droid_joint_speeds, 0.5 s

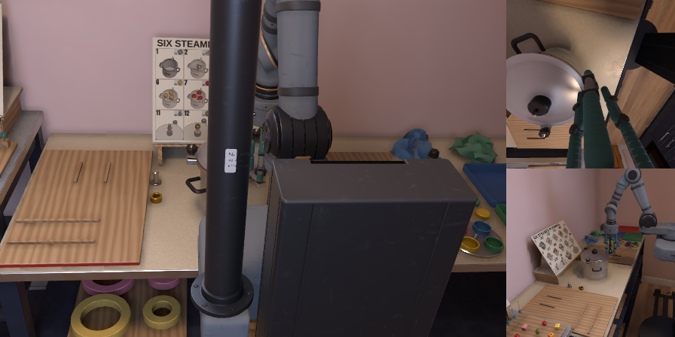R joints -9 4 14 142 -7 27 38, 452 44 185, 2 0 -100, -64 -77 -1, 43. Torso joints 811. Base. Camera -600 219 864, 83 -12 -54, -11 -99 7

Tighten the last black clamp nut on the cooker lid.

[0.20, -0.32, 0.00, -0.01, 0.02, 0.00, -1.05, 0.67, 0.000, 0.000, 0.000, 0.000]
